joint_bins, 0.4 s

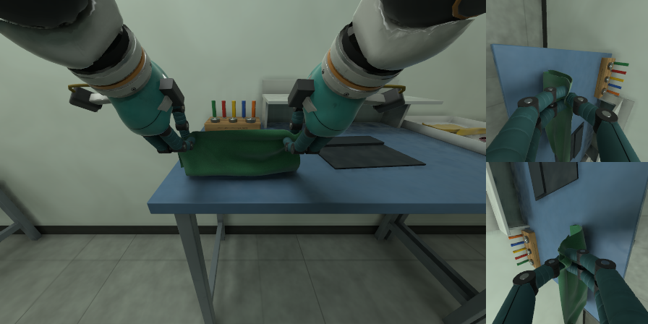R joints 79 52 -75 129 33 -86 -85, 485 -95 958, 71 6 -70, -70 0 -72, 0, tips 0 -8 146, 12 5 147, -12 5 146. L joints 101 56 -101 130 36 -73 -68, 487 110 959, 71 -5 -70, 70 1 72, 0, tips 0 7 147, 12 -6 147, -12 -5 148. Torso joints 480. Base. Head 0 29. Camera 199 0 1062, 88 0 -48, 0 -100 0

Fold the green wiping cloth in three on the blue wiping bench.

141 131 140 112 167 135 110 0 128 128 128 128 128 128 128 128 128 142 135 135 111 171 147 98 0 128 128 128 128 128 128 128 128 128 128 128 128 128 128 128
